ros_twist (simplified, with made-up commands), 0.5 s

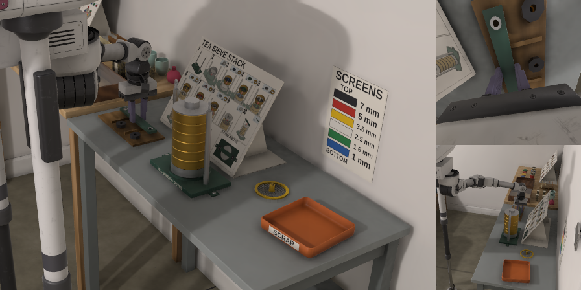R 680 460 33, 0 0 -100, -100 5 0, 27. Base. Camera -329 -1234 959, 55 70 -46, 80 -60 5

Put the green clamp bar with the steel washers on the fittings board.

twist: {linear: {x: 0.000, y: 0.000, z: -0.008}, angular: {x: 0.00, y: 0.00, z: 0.00}}
gripper: {position: 0.046}
cmd_vel: {linear: {x: 0.000, y: 0.000}, angular: {z: 0.000}}
